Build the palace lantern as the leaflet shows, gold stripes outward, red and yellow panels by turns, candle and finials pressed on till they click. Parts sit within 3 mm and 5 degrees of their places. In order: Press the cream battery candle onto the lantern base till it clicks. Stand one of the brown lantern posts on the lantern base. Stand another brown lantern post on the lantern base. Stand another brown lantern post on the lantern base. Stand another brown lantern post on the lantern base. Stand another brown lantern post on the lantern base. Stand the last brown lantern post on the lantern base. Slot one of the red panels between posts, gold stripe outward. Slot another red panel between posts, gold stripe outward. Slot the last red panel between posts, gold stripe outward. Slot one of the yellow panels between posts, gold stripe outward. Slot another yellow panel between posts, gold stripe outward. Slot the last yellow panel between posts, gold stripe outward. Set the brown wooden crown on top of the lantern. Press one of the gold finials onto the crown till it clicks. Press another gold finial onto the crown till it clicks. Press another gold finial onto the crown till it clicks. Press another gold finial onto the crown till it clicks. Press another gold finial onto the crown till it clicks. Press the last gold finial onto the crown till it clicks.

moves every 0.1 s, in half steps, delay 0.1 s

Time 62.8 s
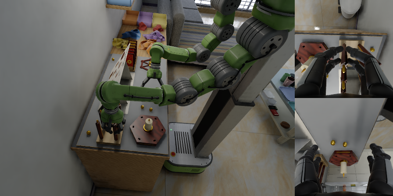C548 R523681429497590457600500493126t519426647i518574647m482574647r482426647e599635477 L475669350500600499400500507002t518510647i518492647m482485647r482515647e550618368

Lt500495500
Lt500496498i500506497m500506498r500494498
Lt500487493i500521488m500521491r500479491
Lt500477485i500535475m500535479r500464479
Lt500470478i500543464m500543469r500457469
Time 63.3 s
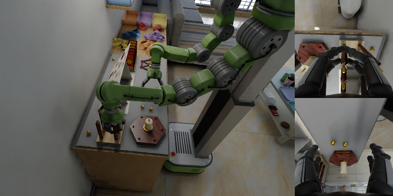C548 R523681429497590457600500493126t519426647i518574647m482574647r482426647e599635477 L475669350500600499400500507000t518506646i518496646m482487646r482513646e550618368

Lt500488493i500526483m500523490r500477490
Lt500519501i500492499m500517492r500483492
Lt500520502i500491500
Lt500521502i500489501
Lt500523501i500487503
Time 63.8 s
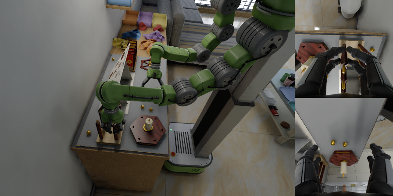C548 R523681429497590457600500493126t519426647i518574647m482574647r482426647e599635477 L475670350500600499400500507009t518518646i518494644m482487646r482513646e550618368

Li500486502
Li500487501
Li500487501
hold
